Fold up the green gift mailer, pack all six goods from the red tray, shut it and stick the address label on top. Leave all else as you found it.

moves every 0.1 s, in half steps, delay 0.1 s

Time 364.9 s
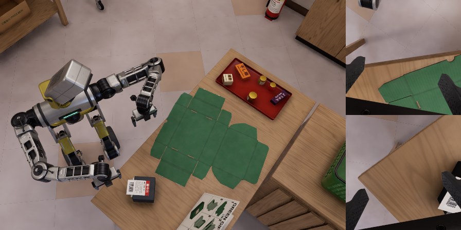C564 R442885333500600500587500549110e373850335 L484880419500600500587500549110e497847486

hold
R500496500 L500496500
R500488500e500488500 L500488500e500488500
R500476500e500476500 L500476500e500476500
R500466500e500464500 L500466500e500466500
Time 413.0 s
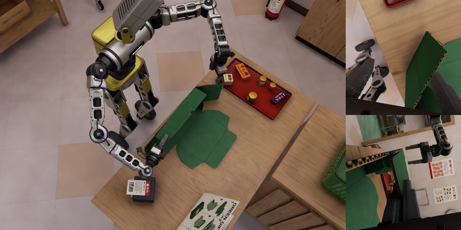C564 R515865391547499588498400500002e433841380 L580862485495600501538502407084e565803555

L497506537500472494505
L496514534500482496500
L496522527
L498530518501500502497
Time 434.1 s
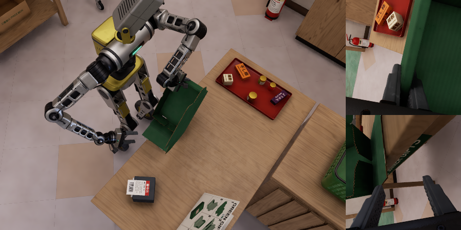C564 R470917408590539521473586458057e373844410 L542857470562566542460573445009e545780494

R523580504500502500503
R545552523500500500500
R562514538501500502496
R568496543499500503500
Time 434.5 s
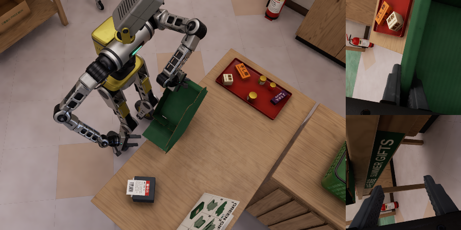C564 R476931410590538519472587460060e380856414 L542857470562566542460573445009e545780494

R564488538
R540458521500502500500
R514430503499504498500 L504504505502500499500
R503424501 L517522523491500505500
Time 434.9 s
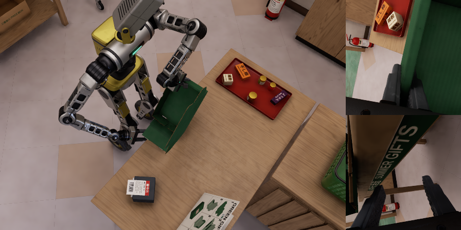C564 R488927417590539519471587460056e384859413 L542857470562566542460573445009e545780494

R510432503499502498500 L534540543482500513500
R519436504499504498500 L541552551475500518500
R526438505500504496500 L541560544473500519500
R531440509500504496500 L540566536473502519500
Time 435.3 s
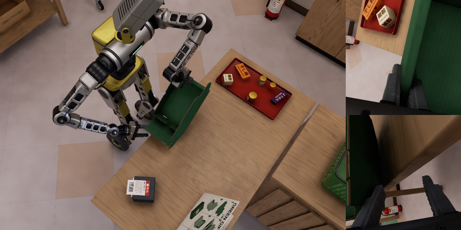C564 R490912418591539516470587460056e380852409 L548864477555577533454561436009e554781507

R537442514500504496500 L541572529473502519500e547546595
R543446518502504495500 L538578526473502519500e548578608
R547454521502504495500 L535580525473502519500e537592614
R552460525502504495500 L532580518473502519500e521592612
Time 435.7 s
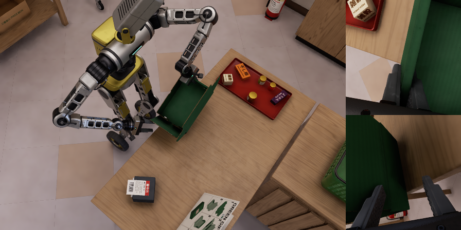C564 R498900420592536514472588462056e382851406 L557880484542589515446538425009e565792529

R556466530 L531578509473502519500
R560474533503502497500e546538502 L527580504473500519500e496566579
R560482535504502494500e549546516 L523576500472500517500e491562566
R563494540504504494500 L521558494479500512500
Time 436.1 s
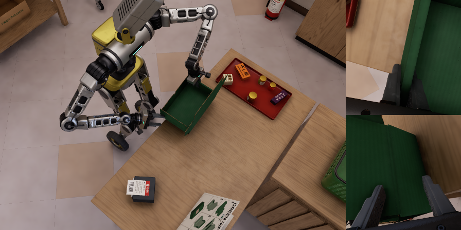C564 R510892426594533512473589463056e390857404 L563897487527596496442513419009e567809550

R563500540 L519534488488502507500
R540500527501502497500 L512512487
R513504512502500499500 L501502491498500501500
hold
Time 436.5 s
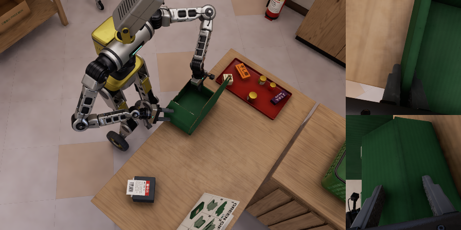C564 R522891434595530510475591466057e400867408 L567906486521597486441501419009e565815555

hold
R510506503491496510504 L499500492
R517508500479494519500 L502500489
R518510497474494523497 L504502488
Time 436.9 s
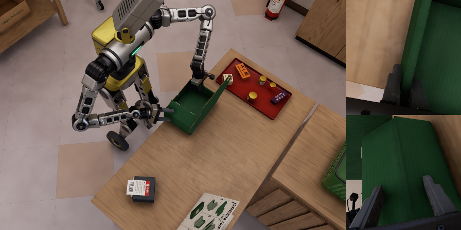C564 R522891434594532510474589464061e402867407 L567906486521597486441501419009e566815555

R518512497477494524500 L504502488
R518512497478494526500 L505502490
R518512497478494526500 L506504489
R518512495478492526500 L506504489
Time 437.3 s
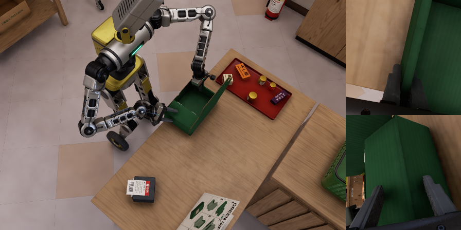C564 R526892433587548506462576447059e413863398 L568906486521597485441501419009e566815555

R519514493478492526500 L506504489
R518514491478494526503 L506504489
R516516492480494527496 L505502492
R517518489481494529500 L505502492
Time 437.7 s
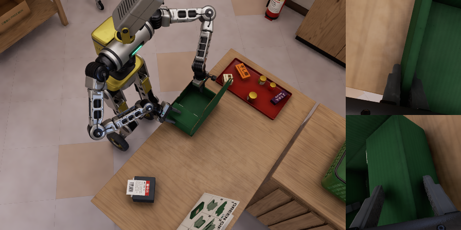C564 R530894432577563500452558434062e426861394 L569906484521597485441501419009e566815554

R519516488481494529496 L505504490
R518516487481494529500 L503504490
R518516487481496529492 L502504489
R517520483484496530500 L505504490
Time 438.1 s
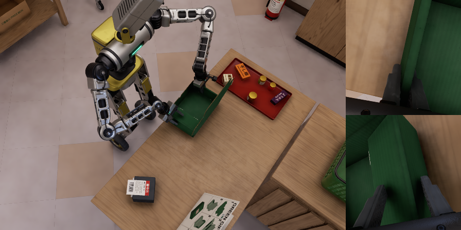C564 R534897430563577493446537425052e439859393 L570906483521597486442501418009e566815553

R516522485485496529493 L503504490
R515524483485498529500 L503504490
R517526483485498529490 L502504489
R516540479490498530490
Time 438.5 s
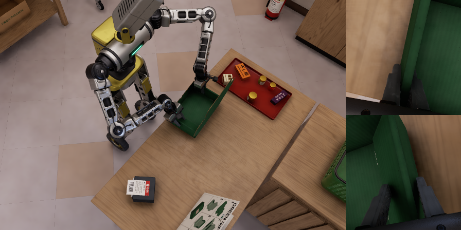C564 R536900426545588484442516420039e452856395 L571906483522597486443501418009e566815552

R513550482496498527500 L498504490
R504538483500500517500
R496518484502500506503
R493506488
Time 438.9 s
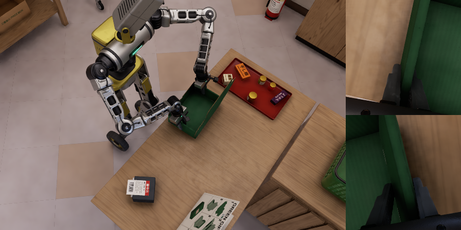C564 R539907423528594480442500419030e460855398 L572906482522597486443501418009e566815551

R497500493
R500498494
R500496494498502501467
hold
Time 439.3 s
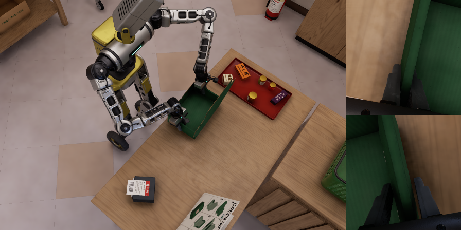C564 R538907422528594481442501419033e459855397 L572906481521597485442500418009e566815551

R500494496
R500496494
R501494497
hold
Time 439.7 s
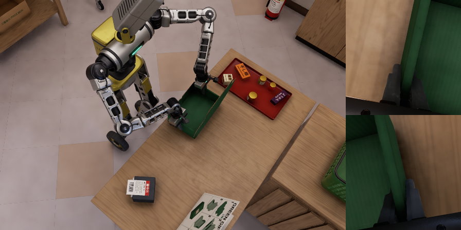C564 R537907421528594481442500419009e459855397 L572906481521597485442500418009e566815551

hold
hold
R500514500 L497504499500502500517
R499530498501502497508
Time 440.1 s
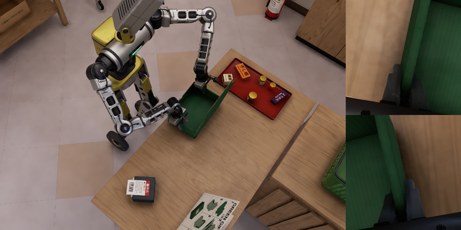C564 R537906421527594480442500419009e459854397 L572906481521597485442500418009e566815551

R499536498
R499544498
R497536497498502501500
R497534497496500495500
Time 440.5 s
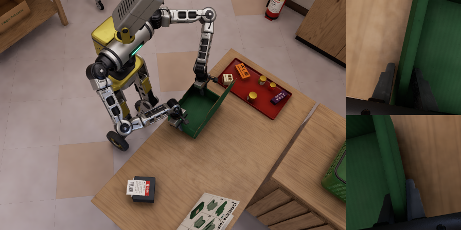C564 R538910421528594481442501419010e458855398 L572906481521597485442500419026e566815551

R497532497493500494500
R495532498493500492500
R497534497492500490500
R497534497492500490500
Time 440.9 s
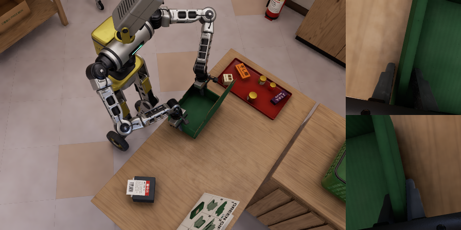C564 R538910421529594480442501419010e458856398 L572906481521597485442500419026e566815551

hold
R495534498492500490500
hold
R495534498492500490515
R497534497492500490505 L502500499
R496532495493500492500
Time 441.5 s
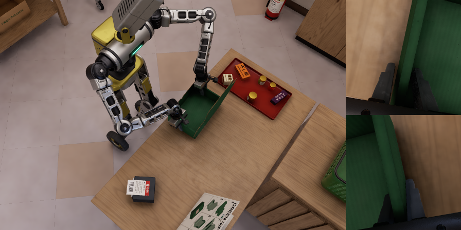C564 R538910421529593480442501419015e458856398 L572906481521597485442500419026e566815551

hold
R496530495492502495508
R499518498496502500500
R501502502502502506508
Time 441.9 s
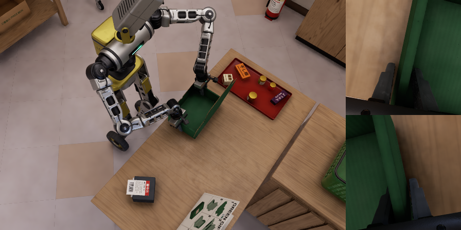C564 R538910421529594481442501419023e458856398 L572906481521597485442500419026e566815551

R506486504505500507500
R508474505505500507500
R501478504
hold
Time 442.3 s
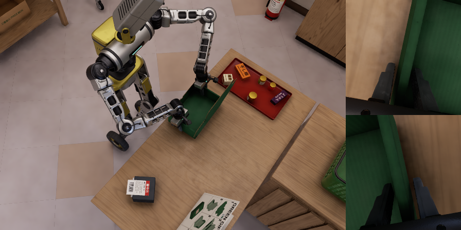C564 R538907422522597485442501419031e462854398 L572906481521597485442500419026e566815551

R500500500500500500500
hold
hold
R501458497 L499494503494500490500
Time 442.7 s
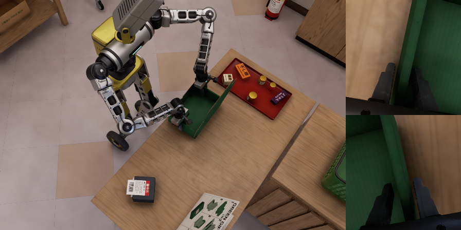C564 R538906422521597486442501419031e462854398 L572906481521597485442500419026e566815551

R499416496 L497488503486498480500
R486398491e502470478 L493484505482498475500
R471408479 L493484503483498477500
R449430462 L496488501490500485500
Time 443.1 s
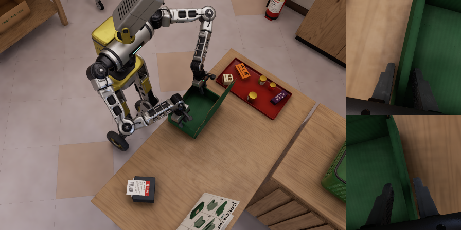C564 R537892421522597485442501419031e463849395 L571904482533592477442500418026e565817556

R431452447 L498496501496500495474e500496504
R421470438
R417482433 L504502499
R417488435 L521502494500508500500
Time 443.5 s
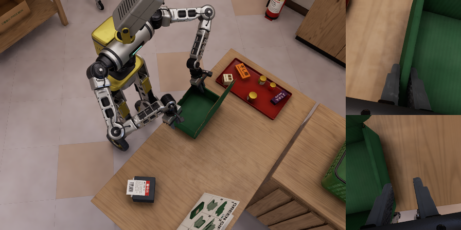C564 R524880411522596485442501419031e450844386 L571902482539588473443500418009e565817557

R418486437 L543502490500518500500
R421482438 L568502482502526499500
R419478439 L583502477502532499500e502490495
R421480438 L589504470500534500500
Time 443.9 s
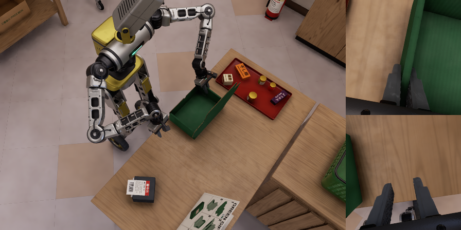C564 R506876397522597485442501419031e428838379 L579902480535588469433500426009e565815558

R423484439 L590504467500534500500e507496469
R424484441 L583504466500534500500e507504463
R429482444498500501530 L578504464500534500500e506514459
R480472443490504485500 L574502463499534498500
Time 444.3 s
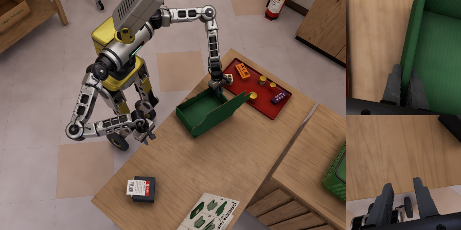C564 R489872384522597486442501419031e407827379 L598902473525589461416500446009e566814552

R546462446479508463500 L573502461501532497500
R576456454476508454500 L569502461499532498500
R576452462476504454500 L560502462499530498500
R573448468476500455500 L553504465499526498500
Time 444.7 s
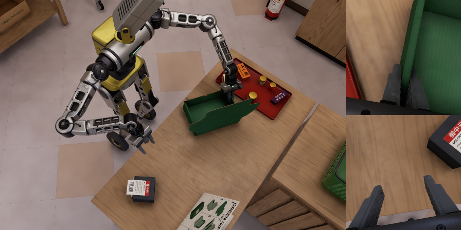C564 R494865373540587473439504421061e400822380 L613902465515588456405500468009e567821541

R575436473477494451500 L544504470499522498500
R576422480475490447500 L536504477499518498500
R573408494474484444500 L521506488499510498500
R569402512474478444500 L507506495500504500521
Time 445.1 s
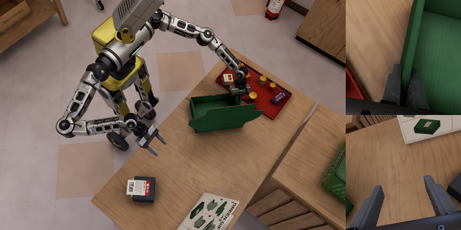C564 R509851367569562462444511418061e400823380 L623902459507588454401500485009e563830523

R558402529475470447500
R551404543475462452500 L502500499
R536412561474456461500 L504476499
R526422578474452467500 L504452499
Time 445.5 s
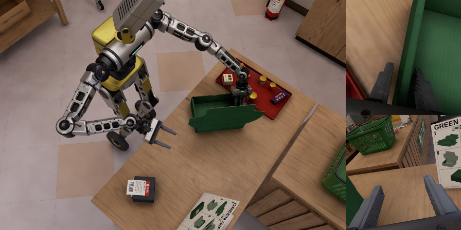C564 R522830372593524472468513406061e399824381 L623903458506588454401499487030e562831519

R515446572480458476500 L502450499
R504474554486468486500 L500464500
R498488546489474494500 L497472499
R498490544490476495500 L497474499
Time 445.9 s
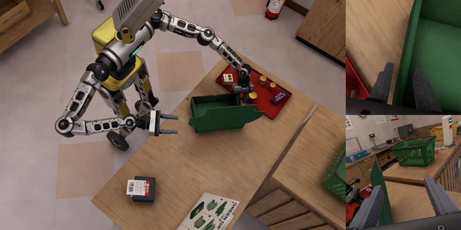C564 R525819387600504499499501400061e399822381 L624894458506588454401500487030e565825524

R497490542490478495500 L500474500
R497496536490480497500 L497478503
R495502526494486500500 L492484507
R494504517494490500500 L490486512
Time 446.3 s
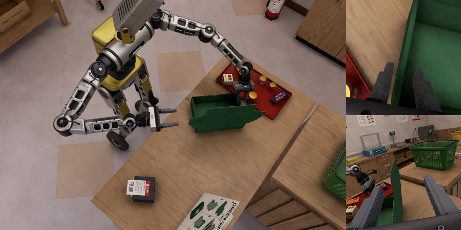C564 R525817396599501515515493401061e399816380 L623888458506588454401500487030e566822527

R495506519494490502500 L490488512
R495506519494488502500 L489488511500502500500
R495506519494488502500 L489488511
R494506517494490502500 L490486512
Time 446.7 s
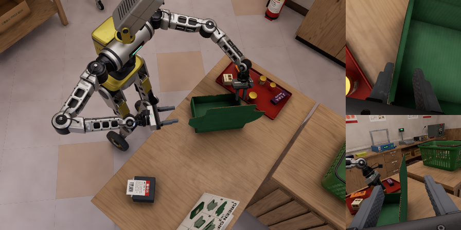C564 R523818399597503523523489403061e398810380 L621886460506588454401500487030e567819534

R495506519494490502500 L487488511
R495506519496488501500 L488488513502502499500
R495506519494488502500 L490488512
R490512523491486504500 L481488518503506501505
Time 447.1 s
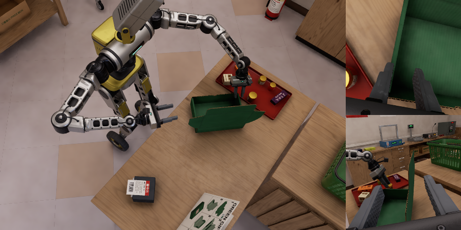C564 R522819403595505531531486406061e398808380 L618883463506589454401500488030e567817539

R479528540485474510500 L460488541508518503500
R468546555479464517500 L442486561513528506504
R456564553471460526500 L428484575519536504500
R446582542466460534500e504488500 L420482582522542502507e490468568
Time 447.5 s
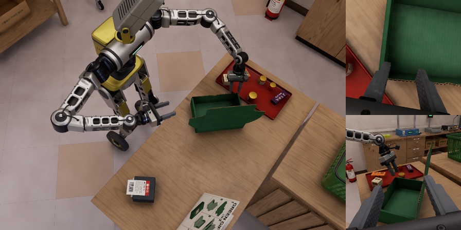C564 R517824411587515546548479415061e399804380 L611880471499591459400499499039e567813548

R438594524464466540500e500498500 L418480587523544500500e483468567
R432602507461472545500e500506500 L420480588524542495507e481476567
R428600485460478547500e498508501 L423480590525540493500e476480567
R426594462459484550500e498510501 L424482587526540490507e475482563
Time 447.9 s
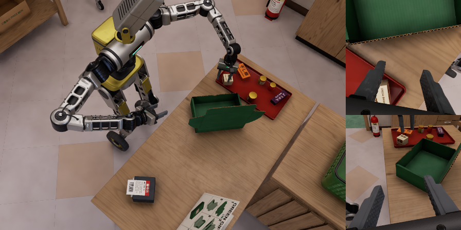C564 R504844417564551557574477437061e398803380 L594876489491597476404498529053e563807563

R425582443457492551500e497514499 L427482588527540486500
R424574431457498549500e498506501 L431484593527536481500
R424560420457502549500e504500499 L451488568520526486500
R425544411454506548500e506502498 L479494529
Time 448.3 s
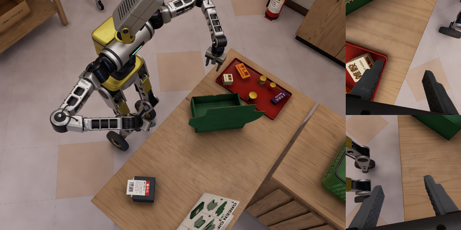C564 R488862406535584540585489448061e397806380 L578872508498600496416501554060e556805577

R426534406453512546500e502502499 L498500505
R424526409453516544500
R446512437467512530500
R477504474485506512500
